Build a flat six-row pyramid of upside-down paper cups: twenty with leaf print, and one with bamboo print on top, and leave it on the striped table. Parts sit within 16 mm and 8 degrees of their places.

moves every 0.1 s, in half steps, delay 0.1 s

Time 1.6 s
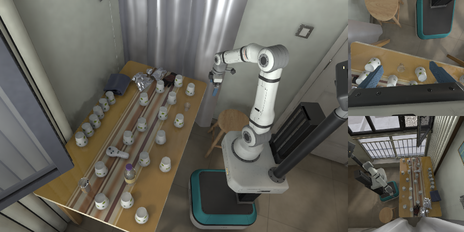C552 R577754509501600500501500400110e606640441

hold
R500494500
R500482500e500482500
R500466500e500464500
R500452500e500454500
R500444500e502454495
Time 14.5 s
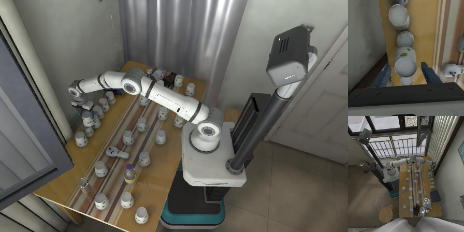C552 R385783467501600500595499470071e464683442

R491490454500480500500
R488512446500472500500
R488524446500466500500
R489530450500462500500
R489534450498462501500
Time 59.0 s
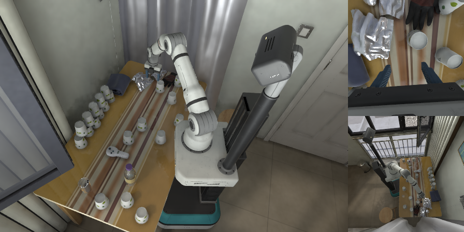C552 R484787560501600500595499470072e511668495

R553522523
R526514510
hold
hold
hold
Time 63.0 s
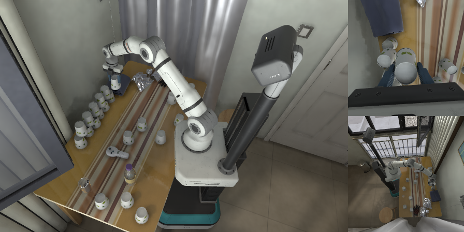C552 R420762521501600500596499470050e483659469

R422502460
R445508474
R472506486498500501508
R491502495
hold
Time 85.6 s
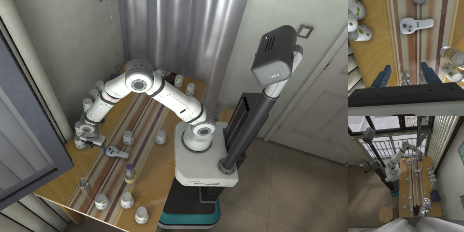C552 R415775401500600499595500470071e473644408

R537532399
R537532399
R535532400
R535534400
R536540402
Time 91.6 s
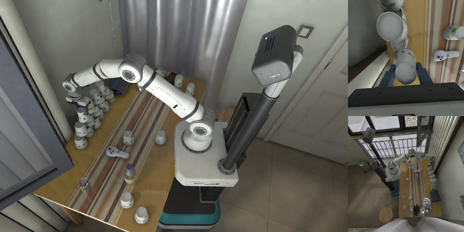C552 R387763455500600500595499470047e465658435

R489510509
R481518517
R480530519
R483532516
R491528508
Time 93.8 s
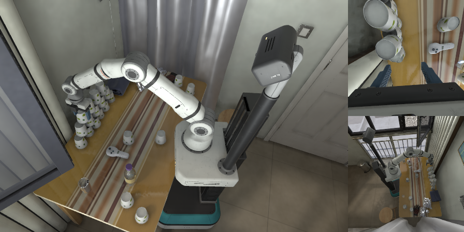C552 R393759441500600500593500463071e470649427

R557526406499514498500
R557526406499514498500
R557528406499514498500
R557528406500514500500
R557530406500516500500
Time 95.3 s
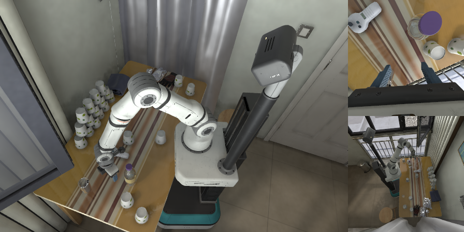C552 R440782368500600500571500430071e480642386

R577536426499514498500
R571538432499514498500
R558534447500512500500
R540528466498508501500
R521514482
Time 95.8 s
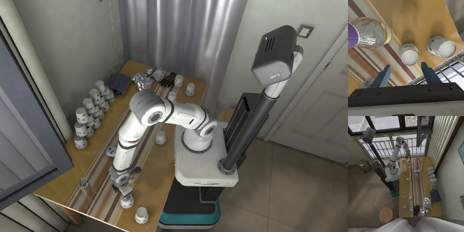C552 R456792353500600500563500422071e483646372

hold
hold
R500500500
R500504500
R498522501
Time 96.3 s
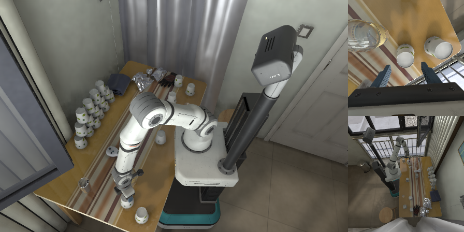C552 R457792352500600499563499422071e483647371

R498544501500500500497
R498566501500500500496
R498576501502500499508
R498564501
R500544500500500500497
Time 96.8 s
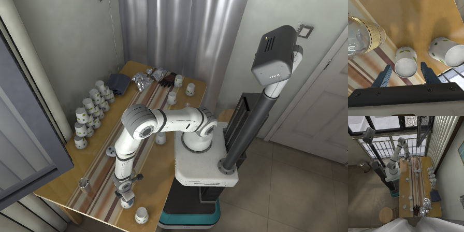C552 R456807352501600500563500422069e477657367

R501522502
R500508500
R500500500498500501497
hold
R501498502500500500497
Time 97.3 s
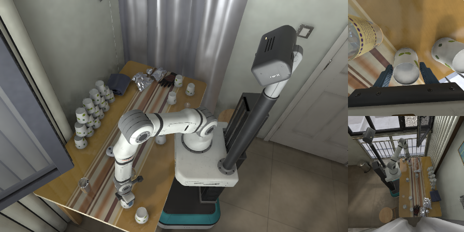C552 R456811352501600499563499422064e474662365

R500500500
R500500500500500500497
hold
R500500500500500500497
R502496499
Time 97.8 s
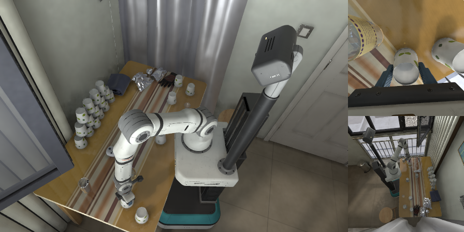C552 R456811352501600499563499422058e474662365

R502478499
R500456500
R494438502500500500497
R488434507500500500496
R472438516500498500508
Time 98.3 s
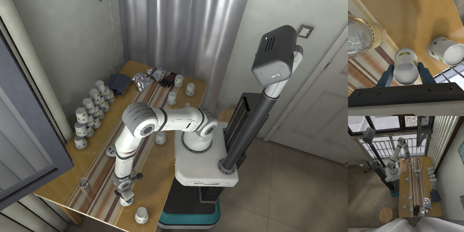C552 R455800353500600499563499422054e479653369

R458448524500496500508
R450456530500494500500
R447462534500492500500
R447464538500492500500
R448468542502492499500
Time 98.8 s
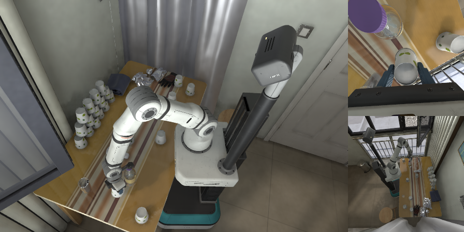C552 R443788361501600499567499426053e479646380

R453470548502492499508
R457470551501492502500
R463470555501492502500
R469470559500492500500
R472470562500492500500
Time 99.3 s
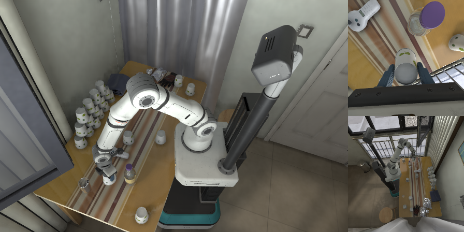C552 R433781373501600500572499431052e478643389

R473472564500492500508
R476472565500492500500
R478472566501492502500
R480472565503492501500
R480472565502492499500
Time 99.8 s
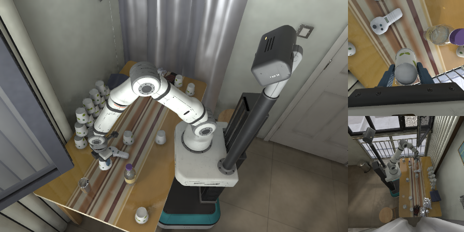C552 R426772392500600499578499437051e479639402

R478472564500492500500
R478472566500494500500
R481472567500494500508
R480472565500492500500
R480472565503492501500
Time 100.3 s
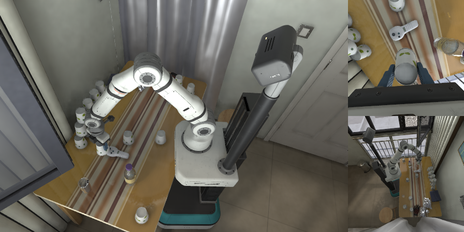C552 R421765409501600499582499442050e481637412

R478472566503492501500
R480472565500492500500
R481474567500492500500
R481474567500492500500
R480472565500492500500
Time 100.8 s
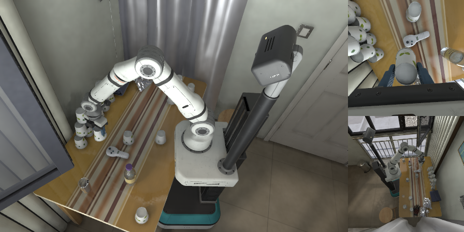C552 R415758427501600499586499448049e482636420

R480472565500492500500
R481472567502492499500
R481474567502492499500
R478472566501492502500
R478472566501492502500
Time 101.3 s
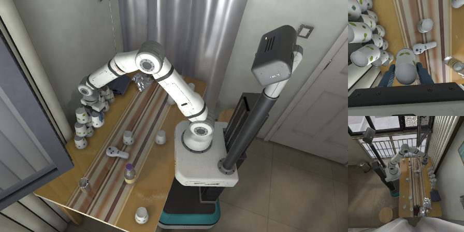C552 R411751442501600500589499454049e483637426

R481474567500492500500
R481476567500492500500
R479478568500492500500
R476478567502492499500
R475480568503494501500
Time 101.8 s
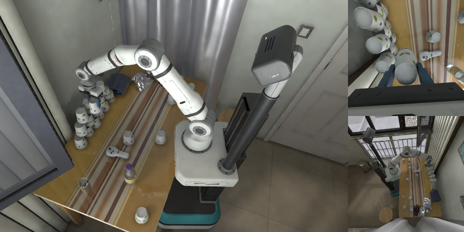C552 R405744462501600499592499462049e481640435

R475486569501494502500
R475488569500492500500
R475496569500492500500
R475502568500492500500
R478508560501492502500
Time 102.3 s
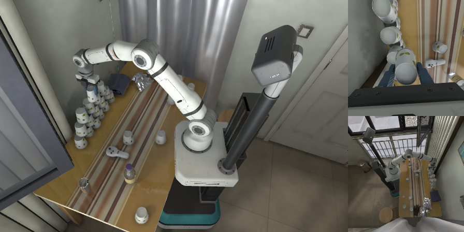C552 R398742480501600499595499468049e476648445

R484510548
R492508527
R498502510500498500500
hold
hold
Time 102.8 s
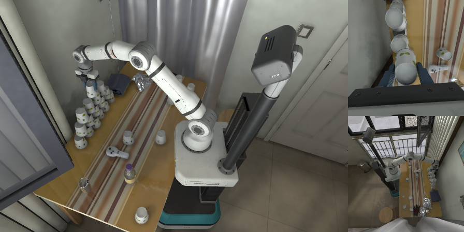C552 R396743486500600500596499471049e474653448

R488510503
R476520506
R475532507
R480534504
R492526501
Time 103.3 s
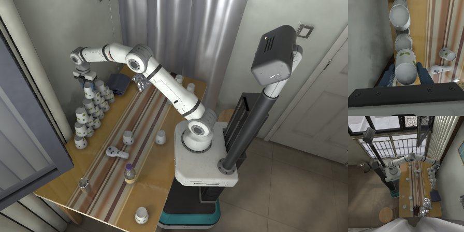C552 R392748487501600499596499471049e471657449

R496516502501500502522
hold
hold
hold
hold
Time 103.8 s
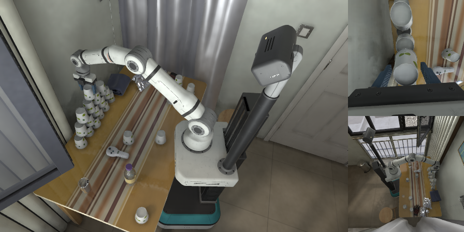C552 R391751488500600500596500471071e469660450

hold
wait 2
R500474500
R503448501
R509436505
R518444512
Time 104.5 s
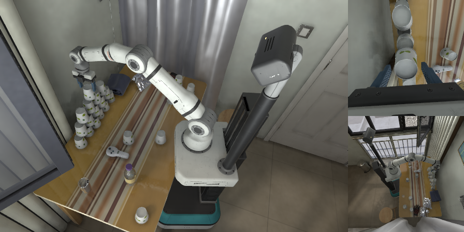C552 R392744488500600500596500471071e470658449

R542466532
R572490550
R590510562
R593522564
R593530564
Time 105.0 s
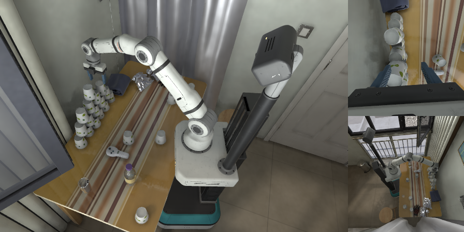C552 R410741500500600499596500470071e482648454

R593534564
R593534564
R593534564
R593534564
R593536564
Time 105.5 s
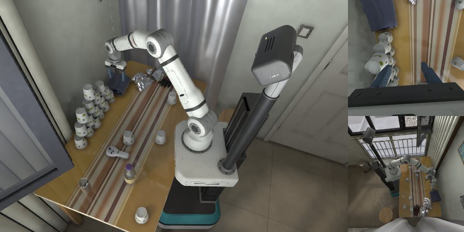C552 R431749515500600499596500471071e490645461

R593536564
R592536563
R592536563502502499500
R593536564
R593536564
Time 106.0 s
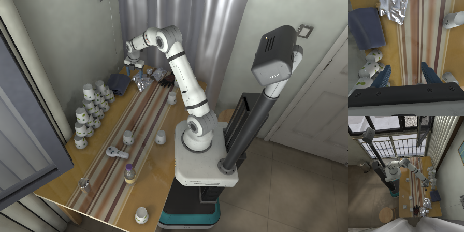C552 R458760534500600500595500470071e502647473

R593536564
R592536563
R591536565
R591536565
R591536565
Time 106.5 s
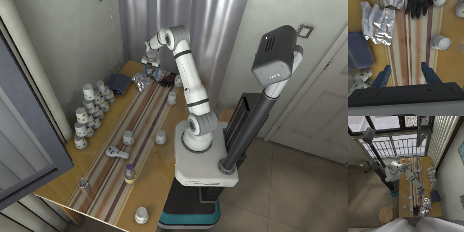C552 R482769551500600499595500470071e513653485

R592536563
R592536563
R592536563
R592538563
R591540565
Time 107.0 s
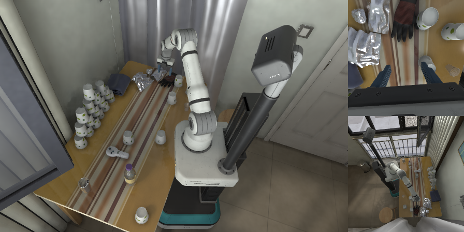C552 R504778565500600499595500470071e522661495

R591540565
R590542562
R584544558
R565540546
R544532531
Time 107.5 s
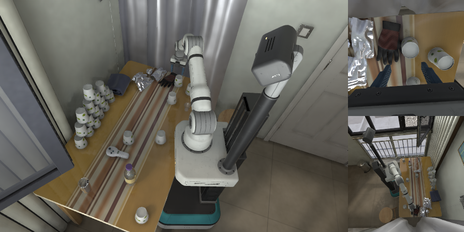C552 R527789581500600499595500470071e535676505

R522518517
hold
hold
hold
hold
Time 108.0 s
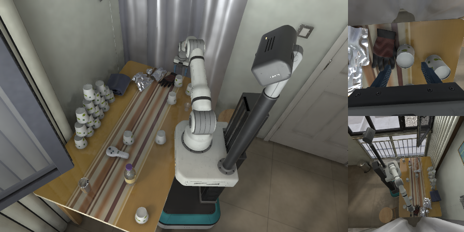C552 R532792584500600499595500470071e538683508

R497520499
R497544497502500499497
R497566497502500499508
R497572499500500500508
R500562500500500500508
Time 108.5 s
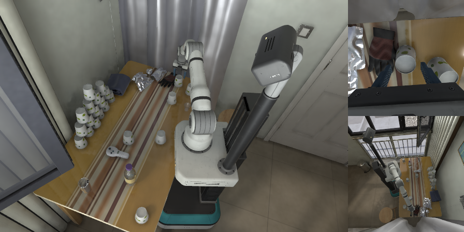C552 R531802584500600500595500470068e537687509

R500544500
R500520500500500500497
hold
R500500500500500500497
hold
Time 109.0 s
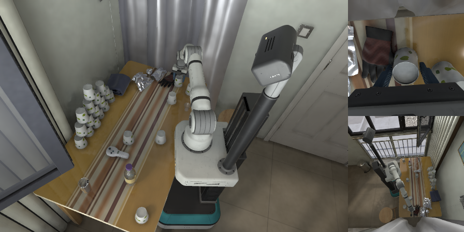C552 R531810584500600499595499470060e537695511

R500498500500500500497
hold
hold
R500500500500500500497
hold
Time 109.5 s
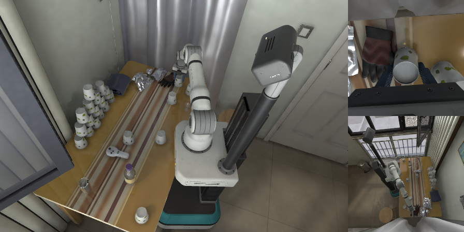C552 R531810584500600499595499470057e537695511

R499496498
R497478497500500500497
R488456492
R465438480
R441428464500500500497
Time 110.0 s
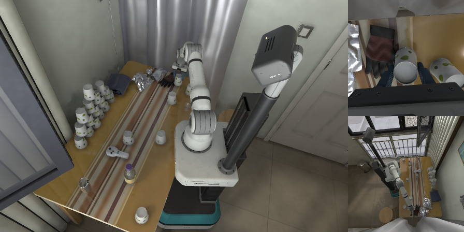C552 R528802582500600500595500470053e535687509

R424428454500500500496
R420434450
R416442447
R414446446
R411450445500500500497
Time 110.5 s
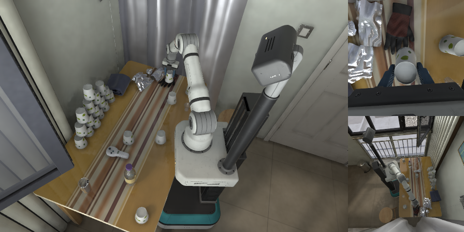C552 R509787571500600500595500470050e526671502

R411450445500500500496
R408452444498500501508
R408454444
R410456443498500501508
R411454445
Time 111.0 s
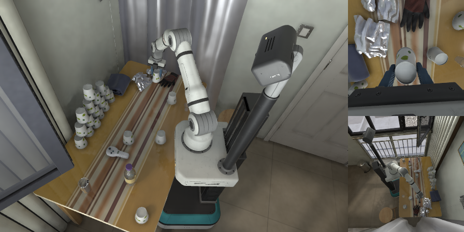C552 R485775556500600500595500470048e514659491

R408454444
R408454444
R408456444
R410454443
R408454444
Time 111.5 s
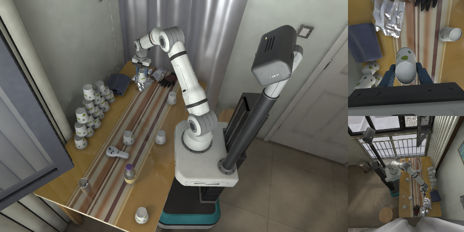C552 R459762540501600500595500470047e502650477

R409454446
R409456446
R408458444
R406458444
R406458443
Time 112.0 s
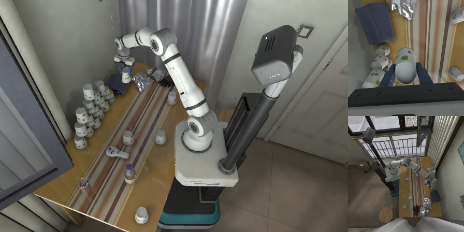C552 R435750525501600500595500470047e492648467

R406462443
R406468443
R405478445
R406488449498498501500
R423498457
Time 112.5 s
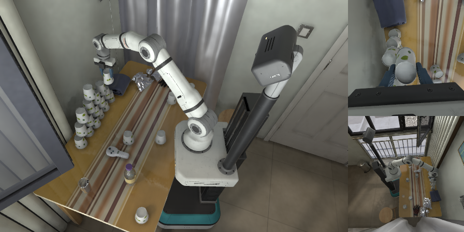C552 R412743512501600500595499470047e483651461

R445506469
R474506485
R491502495
hold
hold
R487508499
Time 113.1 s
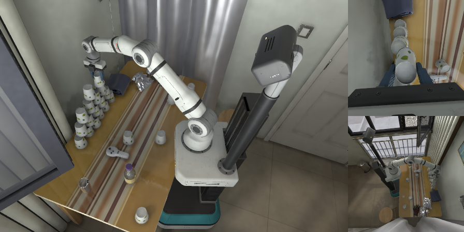C552 R402743507500600500596500471047e476657458

R475518498
R472530497
R479532496
R488526498
R497516499500500500524
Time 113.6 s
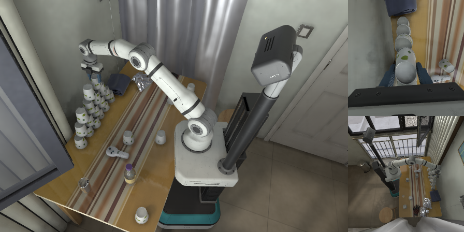C552 R397749506500600500596499471047e472664459

R500508500
hold
hold
hold
hold
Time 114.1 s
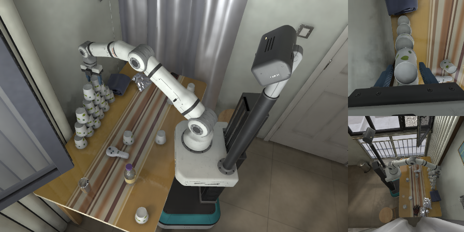C552 R397751506501600500596499471066e471664460

hold
hold
R500474500
R503448501
R508434503
R518442507
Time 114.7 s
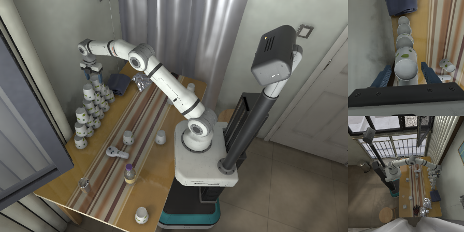C552 R397746506501600499596499471071e472662459

R547464519500502500500
R581486531
R602504539500504500500
R606518539500504500500
R605528537500504500500
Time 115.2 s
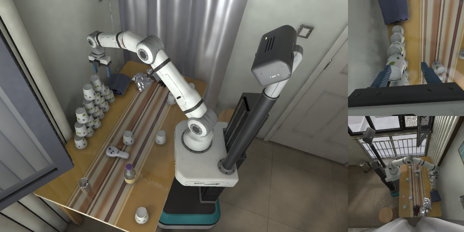C552 R415739513500600500595500468071e485649460

R605532537502504499500
R606534539502504499500
R604536540499504498500
R604536538499504498500
R604536538500504500500
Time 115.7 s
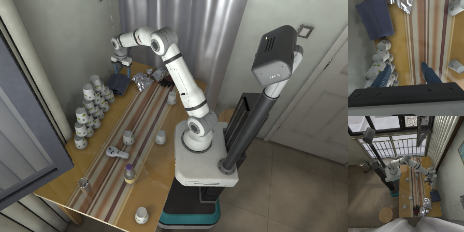C552 R442748523500600499594500465071e498643465

R605534537502504499500
R605536537502504499500
R604536538499504498500
R603536536499504498500
R603538536500504500500
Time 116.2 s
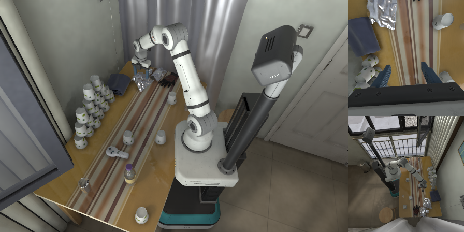C552 R467757532500600500593500462071e507642471

R604538538502504499500
R605538537502504499500
R604536538
R604536538500504500500
R604536538499504498500
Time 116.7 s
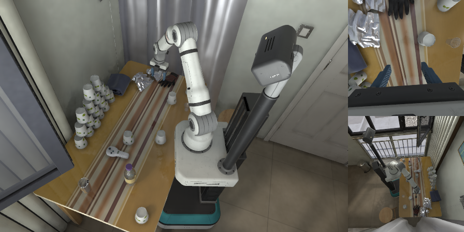C552 R494767541500600500591500460071e519644480

R604538538501504497500
R604536538502504499500
R603538536500504500500
R603538536500504500500
R604540538502504499500
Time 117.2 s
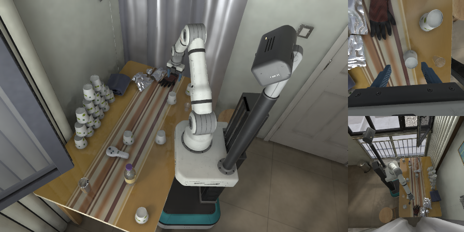C552 R521777551500600499590500456071e532651489

R603540536502504499500
R600544535501504497500
R593544534499504498500
R573540527
R550532520502502499500
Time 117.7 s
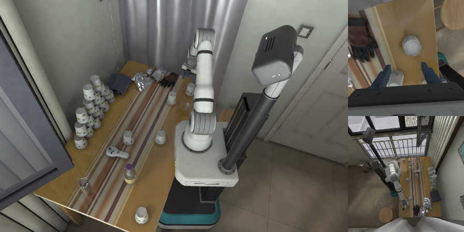C552 R549789562500600499588499453071e549664499

R525518509
hold
hold
hold
hold
